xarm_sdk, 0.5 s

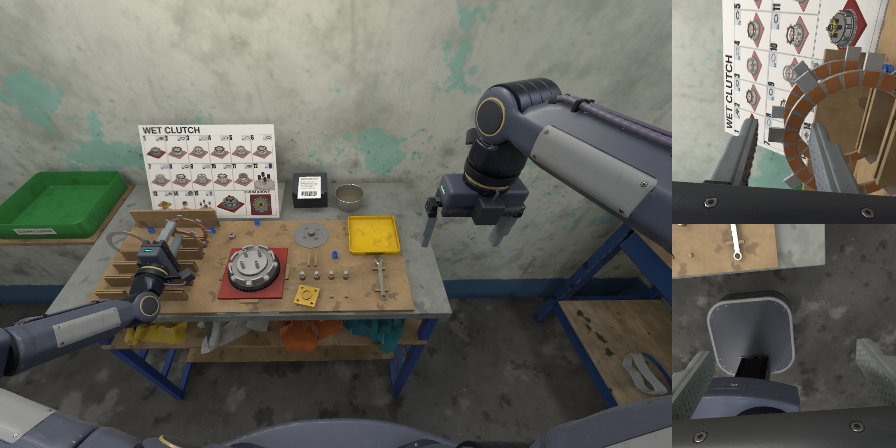R 389 -217 337, 0 0 -100, 0 -100 0, 110. L 599 420 133, 100 0 0, 0 0 -100, 39. Base. Camera 53 0 723, 70 -1 -72, -1 -100 0
right.set_servo_cartesian([389.5, -217.1, 337.3, 180.0, 0.1, -0.1])
right.set_gripper_position(850)
left.set_servo_cartesian([598.8, 419.9, 133.0, -90.0, -0.2, -90.2])
left.set_gripper_position(304)
base.move(0.0, 0.0, 0.0)

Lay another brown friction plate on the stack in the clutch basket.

right.set_servo_cartesian([389.7, -217.1, 337.3, 180.1, 0.1, -0.1])
left.set_servo_cartesian([598.5, 420.0, 133.1, -90.0, -0.1, -90.2])
left.set_gripper_position(103)
